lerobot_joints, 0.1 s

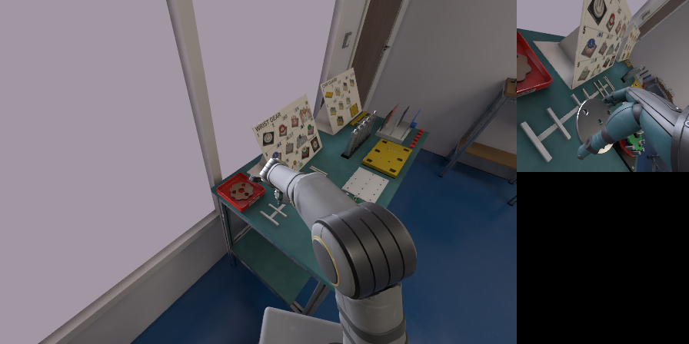R joints -45 22 -17 101 -38 41 77, 510 177 929, -1 -5 -100, 93 -36 1, 78, tips 12 -6 105, 20 84 105, 5 85 105. Torso joints 503. Base. Camera 21 176 1481, 72 15 -68, 20 -98 0
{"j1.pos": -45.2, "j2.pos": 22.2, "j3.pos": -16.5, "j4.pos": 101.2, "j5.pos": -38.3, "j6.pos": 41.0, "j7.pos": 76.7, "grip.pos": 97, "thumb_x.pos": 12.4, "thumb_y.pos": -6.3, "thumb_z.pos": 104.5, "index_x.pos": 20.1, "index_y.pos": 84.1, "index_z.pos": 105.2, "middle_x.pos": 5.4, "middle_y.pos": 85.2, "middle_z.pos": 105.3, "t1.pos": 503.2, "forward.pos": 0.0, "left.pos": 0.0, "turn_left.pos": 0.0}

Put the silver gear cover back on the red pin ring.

{"j1.pos": -37.1, "j2.pos": 17.6, "j3.pos": -18.3, "j4.pos": 105.9, "j5.pos": -37.1, "j6.pos": 34.3, "j7.pos": 65.6, "grip.pos": 79, "thumb_x.pos": 12.6, "thumb_y.pos": 8.9, "thumb_z.pos": 107.3, "index_x.pos": 19.2, "index_y.pos": 74.5, "index_z.pos": 106.9, "middle_x.pos": 5.5, "middle_y.pos": 79.4, "middle_z.pos": 105.8, "t1.pos": 503.2, "forward.pos": 0.0, "left.pos": 0.0, "turn_left.pos": 0.0}
